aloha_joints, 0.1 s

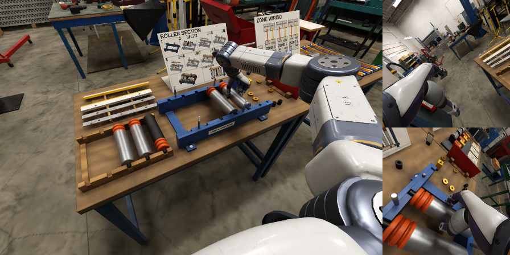R joints 92 53 -102 67 67 -90 105, 612 -512 75, -3 14 -99, -1 -99 -14, 41, tips 15 20 124, 24 76 125, 6 76 125, -10 43 56, -22 42 51. L joints 91 98 -51 128 82 -69 35, 442 395 374, 42 0 -91, -91 0 -42, 96, tips 15 12 123, 21 -106 124, 4 -106 125, -13 -107 122, -28 -104 102. Torso joints 675. Base. Camera 122 -37 537, 61 -31 -72, -45 -89 0
[1.589, 1.707, -0.894, 2.240, 1.425, -1.197, 0.607, 1.00, 0.015, 0.012, 0.123, 0.021, -0.106, 0.124, 0.004, -0.106, 0.125, -0.013, -0.107, 0.122, -0.028, -0.104, 0.102, 1.609, 0.929, -1.774, 1.161, 1.173, -1.575, 1.830, 0.43, 0.015, 0.020, 0.124, 0.024, 0.076, 0.125, 0.006, 0.076, 0.125, -0.010, 0.043, 0.056, -0.022, 0.042, 0.051, 0.675, 0.000, 0.000, 0.000]

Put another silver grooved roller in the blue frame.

[1.590, 1.711, -0.894, 2.241, 1.427, -1.194, 0.605, 1.00, 0.015, 0.012, 0.123, 0.021, -0.106, 0.124, 0.004, -0.106, 0.125, -0.013, -0.107, 0.122, -0.028, -0.104, 0.102, 1.598, 0.930, -1.773, 1.160, 1.169, -1.565, 1.833, 0.27, 0.018, 0.054, 0.112, 0.022, 0.058, 0.121, 0.005, 0.058, 0.119, -0.011, 0.043, 0.056, -0.022, 0.042, 0.051, 0.675, 0.000, 0.000, 0.000]
